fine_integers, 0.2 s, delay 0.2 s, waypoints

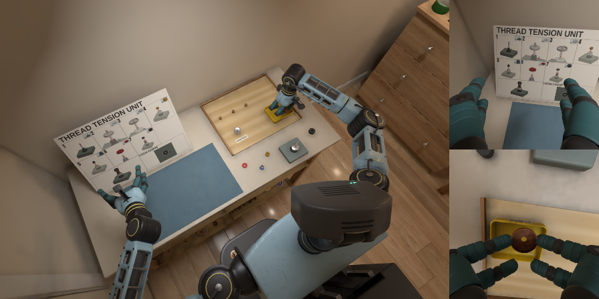R 527 -339 833, -1 0 -100, -15 99 0, 27, tips 19 -21 109, 19 21 109, -19 16 106, -19 -16 107. L 479 360 1010, 88 9 -47, 11 -99 0, 112, tips 19 66 131, 19 -66 131, -19 -66 131, -19 66 131. Base. Camera 97 206 1822, 36 -21 -91, -51 -86 0
52651,-33940,83298,2311,-31222,-47,2654,1852,-2135,10897,1857,2139,10877,-1857,1593,10645,-1857,-1603,10662,47938,36033,101043,-26452,-1441,-15898,11170,1855,6608,13105,1857,-6612,13102,-1857,-6611,13103,-1857,6613,13102,0,0,0

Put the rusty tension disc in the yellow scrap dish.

54927,-34879,80358,719,-31383,26,1296,1852,-1735,10704,1857,1637,10607,-1857,1557,10612,-1857,-1657,10648,47944,36069,101027,-26459,-1435,-15914,11170,1855,6608,13105,1857,-6612,13102,-1857,-6611,13103,-1857,6613,13102,0,-1,0
